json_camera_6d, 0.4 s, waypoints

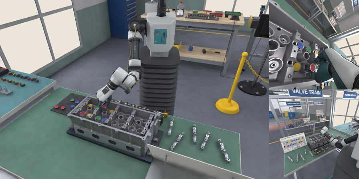R -184 99 1108, -16 66 73, -76 38 -52, 12, tips 15 28 124, 15 65 125, 7 45 63, -10 43 56, -22 42 51. Base. Camera 853, -3 -82 -57
{"arm": {"position": [-0.184, 0.099, 1.108], "rotation": [0.626, 0.641, -0.444, -0.763, 0.384, -0.521], "gripper": 0.012, "thumb": [0.015, 0.028, 0.124], "index": [0.015, 0.065, 0.125], "middle": [0.007, 0.045, 0.063], "ring": [-0.010, 0.043, 0.056], "little": [-0.022, 0.042, 0.051]}, "base": [0.000, 0.000, 0.000]}

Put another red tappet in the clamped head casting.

{"arm": {"position": [-0.184, 0.111, 1.116], "rotation": [0.627, 0.642, -0.442, -0.762, 0.385, -0.521], "gripper": 0.000, "thumb": [0.017, 0.048, 0.118], "index": [0.018, 0.046, 0.119], "middle": [0.007, 0.045, 0.063], "ring": [-0.010, 0.043, 0.056], "little": [-0.021, 0.041, 0.052]}, "base": [0.000, 0.000, 0.000]}
